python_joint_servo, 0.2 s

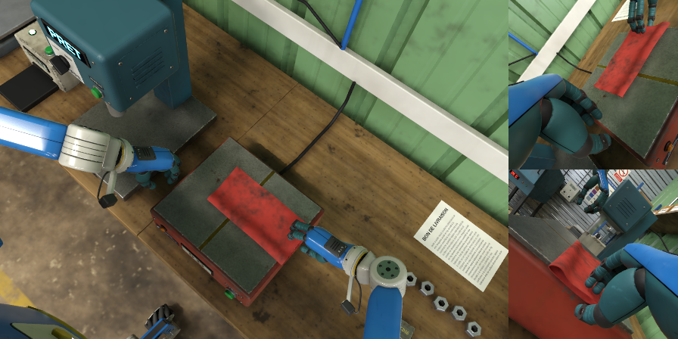R joints 37 36 -43 62 123 -65 -95, 567 -94 4, 0 49 -87, 0 87 49, 28, tips 15 25 124, 21 68 125, 4 68 125. L joints 24 78 -45 137 40 -57 50, 438 209 106, 0 1 -100, -93 37 0, 24, tips 15 -27 124, 21 -66 126, 4 -67 125. Torso joints 801. Base. Camera 233 -165 937, 39 26 -89, 65 -76 6
right.servo_j([0.645, 0.625, -0.744, 1.081, 2.142, -1.128, -1.653])
right.gripper.move(0.028)
right.move_thumb(0.015, 0.025, 0.124)
right.move_index(0.021, 0.068, 0.125)
right.move_middle(0.004, 0.068, 0.125)
left.servo_j([0.427, 1.363, -0.780, 2.392, 0.695, -0.990, 0.880])
left.gripper.move(0.024)
left.move_thumb(0.015, -0.027, 0.124)
left.move_index(0.021, -0.066, 0.126)
left.move_middle(0.004, -0.067, 0.125)
torso.move(0.801)
base.move(0.000, 0.000, 0.000)

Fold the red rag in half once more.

right.servo_j([0.626, 0.565, -0.683, 0.963, 2.218, -1.213, -1.768])
right.move_thumb(0.015, 0.026, 0.124)
right.move_index(0.021, 0.069, 0.125)
left.servo_j([0.427, 1.363, -0.781, 2.391, 0.697, -0.989, 0.879])
left.move_index(0.021, -0.066, 0.125)
